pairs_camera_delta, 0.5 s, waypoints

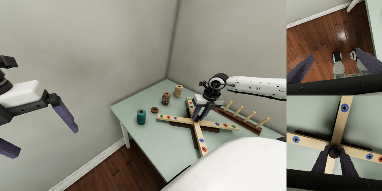R 333 137 586, 0 77 63, 100 5 -7, 32. L -277 125 275, 0 78 63, 87 -32 39, 128. Base. Head -30 39. Camera 567, 0 -78 -63

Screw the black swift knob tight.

R: rotation rx=+0.0 ry=+25.3 rz=+20.5 grip=-32 | base forward=+0 left=+0 turn_left=+0.0
